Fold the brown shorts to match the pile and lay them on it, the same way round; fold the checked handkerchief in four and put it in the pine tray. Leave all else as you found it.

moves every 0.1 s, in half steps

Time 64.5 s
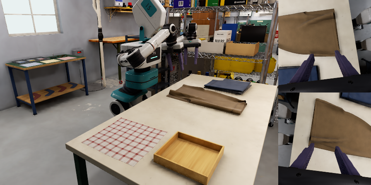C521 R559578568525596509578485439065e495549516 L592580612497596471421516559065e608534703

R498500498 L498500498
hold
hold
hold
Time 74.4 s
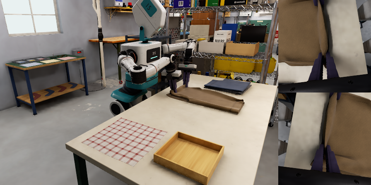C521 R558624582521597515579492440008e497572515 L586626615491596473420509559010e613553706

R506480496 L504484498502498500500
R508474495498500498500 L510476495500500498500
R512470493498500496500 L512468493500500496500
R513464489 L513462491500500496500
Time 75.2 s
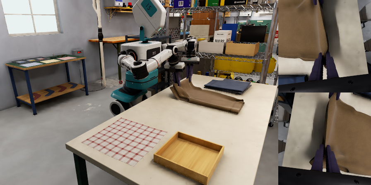C521 R564609578525596514579488440008e499565516 L591611611495596472420513559009e612547704

R525460482498500496500 L527460482500500494500
R527462480498500496500 L527464480500500494500
R527466482498500496500 L527468480498500496500
R525472484498500496500 L525472482498498496500e497484490
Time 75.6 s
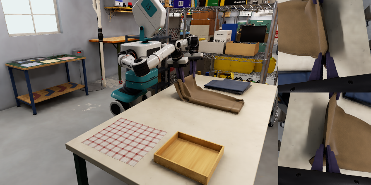C521 R570601574527595513579486440008e501562516 L597603607498596472421516559009e612544701

R521480486 L521480486e497484490
R515486489500500498500 L515486489500500498500
hold
R502498500500500498500 L502498500
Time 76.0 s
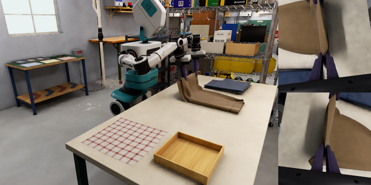C521 R573597571528595512579484440008e502560517 L601600605500596471421517559009e612542699

R500500500
hold
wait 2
L500500500
R502498498 L502498498
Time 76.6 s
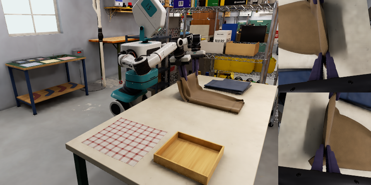C521 R573597571529595512578484440008e502560517 L601600605500596471421517559009e612542699

R508492495498502498500 L508490495498500498500
R515484491498502496500 L513482491498500496500
R527480484498500496500 L525478484498500496500
R536476475498500496500 L532476476498500496500
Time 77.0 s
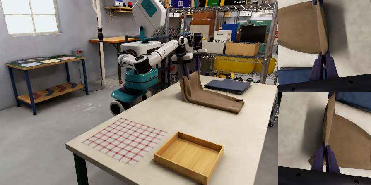C521 R577594569531594511578481440008e503559517 L605596602502595470421520558009e612541698

R540476471498500496500 L540476471498500494500
R544478469498500494500 L546476468498500494500
R550484466498500494500 L549482464498498494500
R553492462498500494500 L553490462498498494500
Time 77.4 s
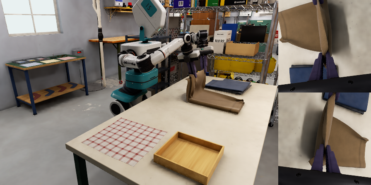C521 R588590562534594509577478440008e506557519 L615591595505595469422523558009e612540692

R555498462498500494500 L555496460497500492500
R555502460497500492500 L557500458497500492500
R553508460497500492500 L557508458497498492500
R551514460497500492500 L555514460496498494500e497502466
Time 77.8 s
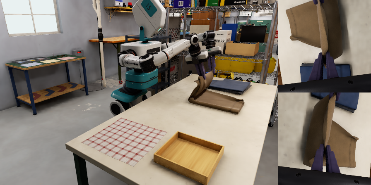C521 R599591553538592508576474441008e510558521 L627592586509594467423528557009e612541683

R551520462497500492500 L551520464496500494500e498506470
R551528464498500494500 L548526466497500492500
R548534466498500494500 L546534468497498492500
R546536468497500492500 L544536469495498492500
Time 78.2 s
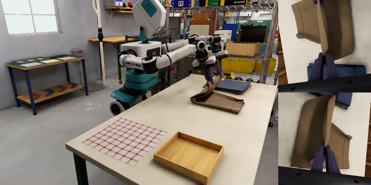C521 R610598545542591507575470442008e514561523 L638598578514593466424532556009e611543675

R542542471497500492500 L542542471498500494500
R538548473497500492500 L540546471498500494500
R534546475498500494500 L532548474498500494500
R528542478498500494500 L527546480498498494500
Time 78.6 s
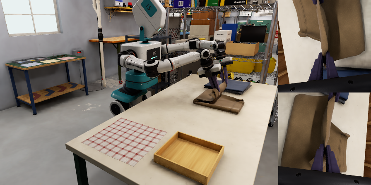C521 R618608539545589506574466442008e517565525 L645608573517592464425536556009e611549669

R523540484498500494500 L525542484498498494500
R519540489498500494500 L519538485498500494500
R515532489 L515532489
R509526491498500498500 L510524493498500496500
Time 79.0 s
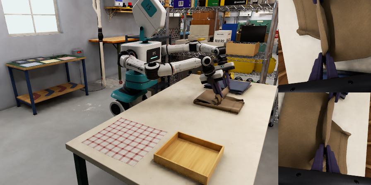C521 R622616537548588505573463443008e518570526 L650616570520591463426539555009e611554666

R506516496 L508516495
R502508498500500498500 L504510498
L502504500
R500500498
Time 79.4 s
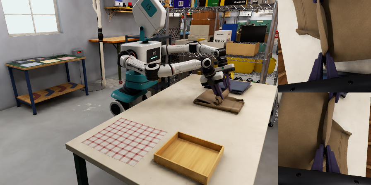C521 R622617536549587505573462443008e518571526 L650618569521590463427540555009e611555666

hold
hold
R502498498500500500540 L502498498500500500540
R504496498500500500540 L504494498500500500540
R506492496500500498540 L506492496500498500540
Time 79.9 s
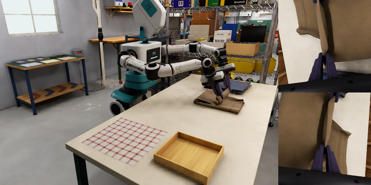C521 R623617536549587505573462443008e518571526 L651617569521590463426540555020e611555665

R510490493500500498540 L510490493500498500540
R517488489500500500540 L515490489500500500540
R523488486500500500537 L521490484500500500526
R523486484 L523488482
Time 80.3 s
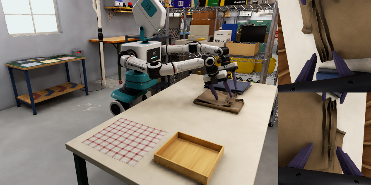C521 R627614533549587505573462443075e521569528 L654615566521591463426539554049e609555661

R519484485 L521484484
R513484491 L515482489
R508482497 L508480493
R504476498 L504476498
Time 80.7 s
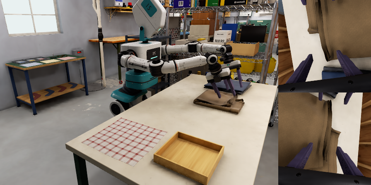C521 R629610531549587505573462443075e524566531 L657611564521591463426539554075e607554655

R502474500 L502476500
L502486500
R500496500
hold
hold
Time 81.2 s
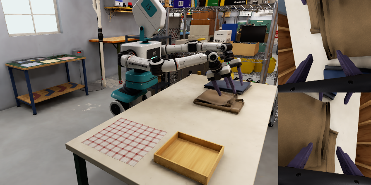C521 R630608531549587505573462443075e525565531 L657609564521590463426539554075e606552655

R482490505500500502505 L483490509500502502505
R465484509500502506500 L465482517500502504500
R453478514500502506500 L456478523500502506500
R447480518501500508500 L450482524503502508500
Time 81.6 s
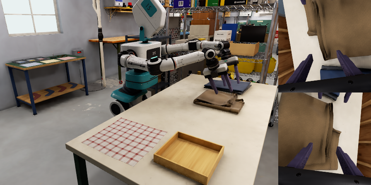C521 R623604533547588504573464443075e520564528 L651605567518591463426538555080e609550661

R441484518501500510500 L446484528503502510500
R439486521503502510500 L444486530501502510500
R437492521503502510500 L444494530503502510500
R437498521503500510500 L442498528503502510500
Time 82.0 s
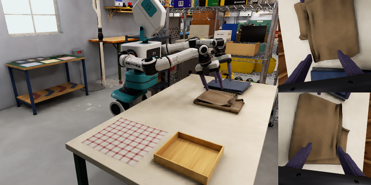C521 R610601538541591505575469442080e513562522 L639603574512592464424532557080e611548670

R439506521501500510500 L444506526503502510500
R445512520501502512500 L448512526505500508500
R453516518503502510500 L452518524505500508500e504496522
R459520517503500510500 L457522521503500508500
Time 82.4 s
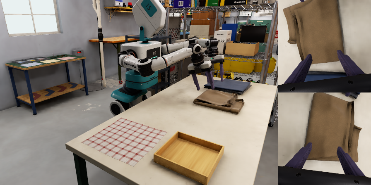C521 R598603542535593505576474440080e507563519 L627605579507594466423527558080e612547677

R465520515501500508500 L463522519503502508500
R473520512500500506500 L471522514502502506500
R484512503 L484512507
R494504500 L494504502
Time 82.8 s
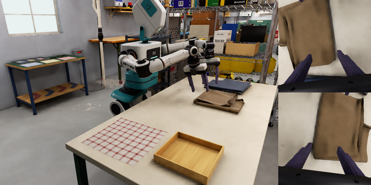C521 R592607544531595505577478440080e504565518 L621609582503594467422523558080e613548680

hold
hold
R500514502502500504482 L498512500504500504482
R498528504505500508500 L494524498507500508500
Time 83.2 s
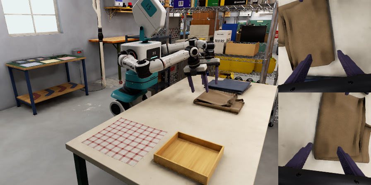C521 R592609544530595506578480440080e504565518 L621611582501595469422520559080e613549679

R496536504507500512500 L496532498507498510500
R496536502509500511500 L496532500507498510500
R498534500507500508500 L498532500505500508500
R498530500502500504500 L500528498502500504500
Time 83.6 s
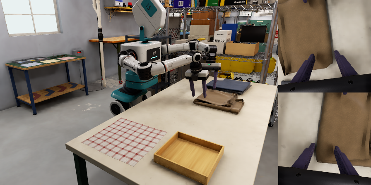C521 R591617545523597511579489439062e507568519 L620618582496596473420513559062e613552675

R500524502502500502500 L500524498502500502500
R500516500 L502518498502500502500
R500510500500500502500
hold
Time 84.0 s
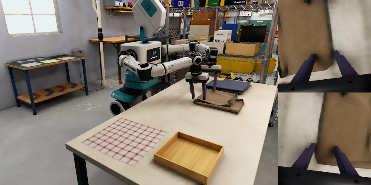C521 R591620545521597512579490439062e507570519 L620621582494596474420511559062e613554674

R500500500
L500500500
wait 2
R500502500 L502502500
R500506500 L502506502
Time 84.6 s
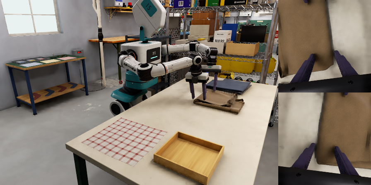C521 R591620545521597512579490439062e507570519 L620621582495596474420512559062e613554674

R500510500 L502510502
R500512502 L502512502
R500512502 L500512500
R502510502 L500510500
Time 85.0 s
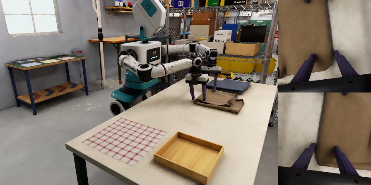C521 R591622545521597512579490439062e507571519 L620624582495596474420512559062e613555674

R502508500500500498500 L500510500
R502510500 L502512500
R500510500 L502512500
R500512500 L502512500
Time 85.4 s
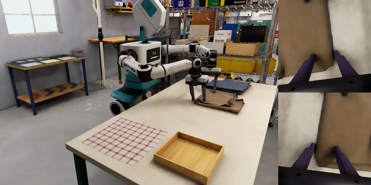C521 R592624545523597512579489439062e506572519 L621626582495596474420512559062e613557674

R500514500 L502512502
R500500500 L500500500
hold
hold
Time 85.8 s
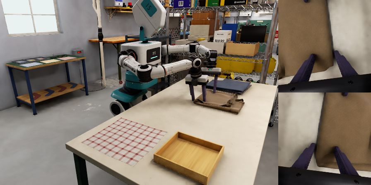C521 R592624545523597512579489439062e506572519 L621625582495596474420512559062e613557674

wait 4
R500504498 L500504500
R500506498 L502506500
R500508498 L502508500
hold
R500508498 L500508500
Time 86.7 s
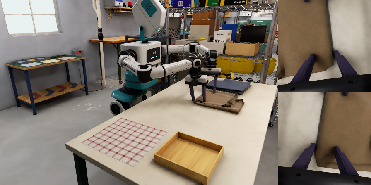C521 R592624545523597512579489439062e506572519 L621626582495596473420512559062e613557674

R500510498 L500510500
hold
hold
R500510498
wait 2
R500510498500502502460 L502510500500500502460
R500510498500502502460 L502510500500500502460
R500510498500500502460 L502510500500500500460
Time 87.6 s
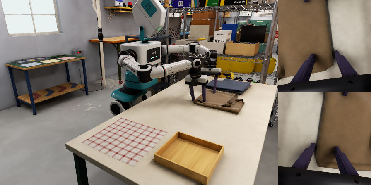C521 R592624545523597511578488439062e506572519 L621626582494596473420512559062e613557674

hold
R498510500502500504490
R498512500502500504490 L498510502502500502490
R498512500500500502490 L498512502502500502490
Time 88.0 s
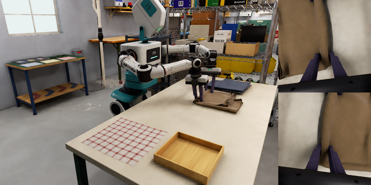C521 R592624545523597512579489439023e506572519 L621626582495596473420513559034e614557675

R498512500500500502490 L500510502502500502490
R500510498502500502490 L502510502502500502490
R500512500502500502492 L500510502502500502490
R498512500500500502492 L502510500502500502490
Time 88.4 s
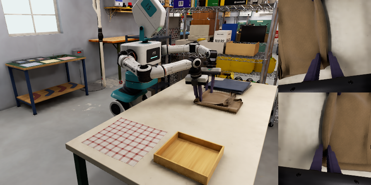C521 R592623545523597512579488439011e506572519 L621625582495596473420512559024e614557675

R498512500500500504494 L502510500502500502490
R498512498500500504494 L500510500502500502491
R500510498500500502495 L500512502502500500491
L500510502502500500491
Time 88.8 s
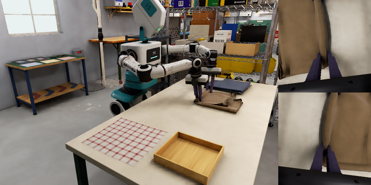C521 R592623545523597512579489439010e506572519 L621625582495596473420512559018e613557674

hold
hold
L500510500500500502492
L502512500500500502493
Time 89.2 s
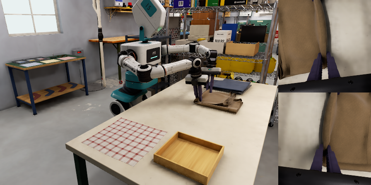C521 R592623545523597512579489439010e506572519 L621625582495596473420512559014e613557675

L502510502502500500493
L500512502502500500494
L500512502502500500494
L502510502502500502494
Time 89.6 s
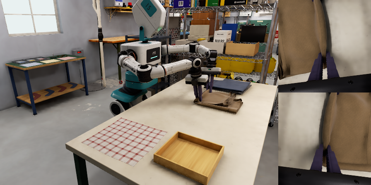C521 R592623545523597512579489439010e506572519 L621625582495596473420512559011e614557675

hold
hold
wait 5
R498506500 L502506500
R500500500 L502502500
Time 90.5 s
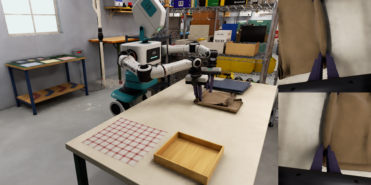C521 R592623545523597512579489439010e506572519 L621625582494596473420512559011e613557674

R502494498 L502496500
R504488496 L504488500500498498500
R504480496 L504482500
R504474496498502500500 L506474500
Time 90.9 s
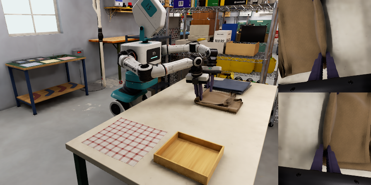C521 R592621545522597512579490439010e507570520 L621622582495596474420512559010e613555674

R504470496498502498500 L508468497500500498500
R504466496 L508464495
R506462494500500498500 L506462496500500496500
R510458493500500498500 L508458495
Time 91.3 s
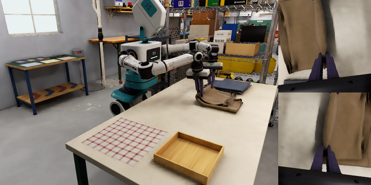C521 R593613544523597511578488439010e508567520 L622615581496596473420513559010e613552673

R510458495500500498500 L510454495500500498500
R510458495 L510456493500500498500
R512458493498500498500 L510456493
R510456493 L508460493500500498500
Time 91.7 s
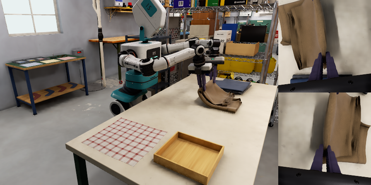C521 R596604543525596511578487439010e511562521 L625605579498596473420514559010e611548671

R510460495500500498500 L508464493
R508466495500500498500 L506470496500500498500
R504482496 L504482498
R502494498 L502492500
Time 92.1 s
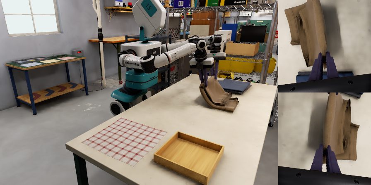C521 R597597542526596511578486439010e512559522 L626599578499596473420515559010e610545669

L500498500
hold
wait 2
R500490500500500498500 L500490500500500498500
R500480502 L500480500
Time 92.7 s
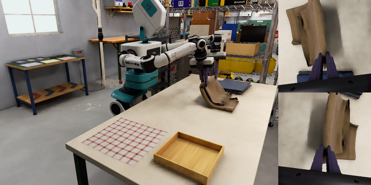C521 R597596542526596510578485439010e512559522 L626597578500596473421516559010e610544669

R498474502500500498500 L500472500498500498500
R500472500500500496500 L500470500498500496500
R500466500 L502468500
R500464500500500496500 L502464500500500496500
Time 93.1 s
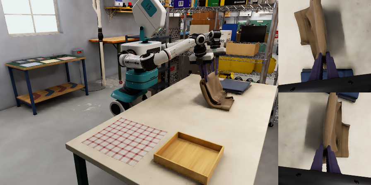C521 R597589542529595510578483439010e512556522 L626591578501596472421518558010e609541669

R502462500500498496500 L502464500500500496500
R500460500500498496500 L502460500500500496500
R500458500500500496500 L500456502500500496500
R500456500498500496500 L500454502498500496500
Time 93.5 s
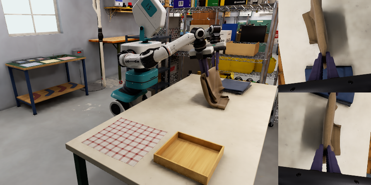C521 R598581542532594510577481440010e512552523 L626582578504596472422521558010e608537668

R502454502498500496500 L502454502498500496500
R502456504500500494500 L502454504500500496500
R500456504500500494500 L500454504500500494500
R498452504 L498454502500498494500
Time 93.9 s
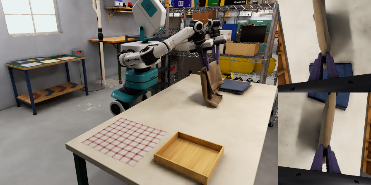C521 R598571542535593510577477440010e512548524 L627572579508595471422524558010e606533668

R499452508500500496500 L496454506500498494500
R499456510500498496500 L497456508
R499458510500498496500 L497458512500500496500
R499460510498500496500 L495460514500500494500
